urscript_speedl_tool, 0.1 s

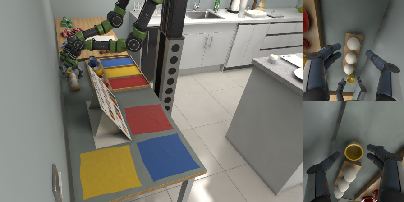R -563 838 1445, 0 100 0, 63 0 78, 64, tips 0 -41 146, 12 40 147, -12 40 146. L -470 787 1270, 0 100 0, -90 0 -44, 59, tips 0 39 146, 12 -38 147, -12 -37 147. Base. Camera 1685, 5 60 80, 100 -8 0

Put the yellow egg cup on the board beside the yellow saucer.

speedl(in_tool([0.000, 0.000, 0.000, 0.00, 0.00, 0.00]), a=5) # right
rq_move(126) # right
set_thumb([0.000, 0.000, 0.000]) # right
set_index([0.000, 0.000, 0.000]) # right
set_middle([0.000, 0.000, 0.000]) # right
speedl(in_tool([0.000, 0.000, 0.000, 0.00, 0.00, 0.00]), a=5) # left
rq_move(134) # left
set_thumb([0.000, 0.000, 0.000]) # left
set_index([0.000, 0.000, 0.000]) # left
set_middle([0.000, 0.000, 0.000]) # left
set_base([0.000, 0.000, 0.00])
